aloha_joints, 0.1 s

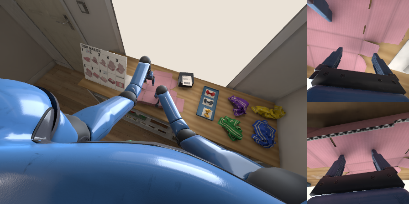R joints -34 22 69 -11 -75 35, 560 59 19, 33 0 -94, -1 100 0, 80. L joints -1 38 54 2 -92 -1, 648 204 66, 0 -3 -100, 2 100 -3, 89. Torso joints 757. Camera 92 15 824, 45 11 -88, 24 -97 0
[-0.009, 0.656, 0.945, 0.030, -1.604, -0.010, 0.95, -0.594, 0.391, 1.200, -0.192, -1.309, 0.610, 0.85, 0.757]

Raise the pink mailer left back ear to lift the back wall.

[0.021, 0.666, 0.921, 0.030, -1.592, -0.040, 0.76, -0.594, 0.395, 1.173, -0.191, -1.291, 0.612, 0.85, 0.757]
